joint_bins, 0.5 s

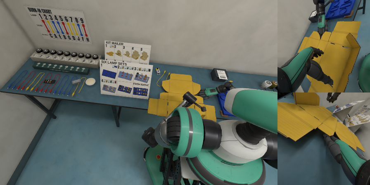R joints 48 26 -45 50 89 -77 -92, 526 -169 788, 0 7 -100, -7 99 7, 30, tips 56 104 74, 26 144 97, 5 153 102, -18 145 97, -40 122 85. L joints 6 19 -31 136 13 -97 6, 341 65 922, -5 12 -99, -82 55 11, 96, tips 15 10 124, 21 -104 125, 4 -104 126, -12 -105 122, -27 -98 105. Torso joints 314. Base. Camera -171 385 1746, 58 4 -82, 13 -99 5

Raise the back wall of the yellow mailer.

128 128 128 128 128 128 128 79 128 128 128 128 128 128 128 128 128 128 128 128 128 127 129 136 147 136 117 171 156 71 255 128 128 128 128 127 128 128 127 127 128 128 128 128 128 128 128 128 128 128
